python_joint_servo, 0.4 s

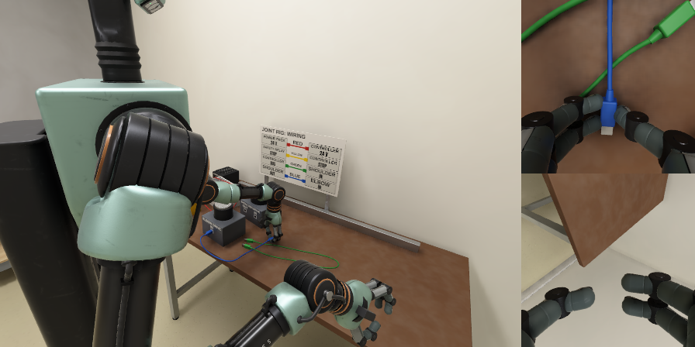R joints -23 17 130 -4 -57 5, 472 -311 235, 78 -14 -61, 62 24 75, 23, tips 0 -20 129, 12 19 131, -12 20 131. L joints 26 5 54 4 -80 -84, 542 281 20, -1 1 -100, -16 99 1, 9, tips 0 13 145, 12 -12 146, -12 -13 146. Torso joints 885. Base. Camera 58 -528 717, 42 82 -38, 89 -45 2
right.servo_j([-0.396, 0.291, 2.270, -0.072, -0.993, 0.080])
right.gripper.move(0.023)
right.move_thumb(0.000, -0.020, 0.129)
right.move_index(0.012, 0.019, 0.131)
right.move_middle(-0.012, 0.020, 0.131)
left.servo_j([0.448, 0.079, 0.947, 0.064, -1.399, -1.458])
left.gripper.move(0.009)
left.move_thumb(0.000, 0.013, 0.145)
left.move_index(0.012, -0.012, 0.146)
left.move_middle(-0.012, -0.013, 0.146)
torso.move(0.885)
base.move(0.000, 0.000, 0.000)

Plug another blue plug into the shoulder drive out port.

right.servo_j([-0.397, 0.292, 2.269, -0.072, -0.991, 0.081])
left.servo_j([0.424, 0.085, 1.058, 0.071, -1.486, -1.454])
left.gripper.move(0.000)
left.move_thumb(0.000, -0.014, 0.130)
left.move_index(0.012, 0.009, 0.135)
left.move_middle(-0.012, 0.009, 0.135)
